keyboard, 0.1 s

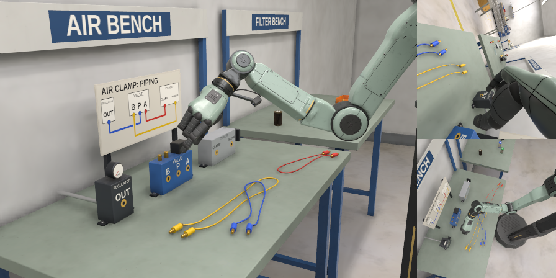R -54 318 1125, -51 85 15, -32 -3 -95, 47, tips 20 10 149, 20 102 150, 8 52 89, -14 48 80. Base. Camera 500, -1 26 96, 100 2 0

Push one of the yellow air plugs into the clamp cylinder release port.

> a5 f4 s13 q4 j1 x1
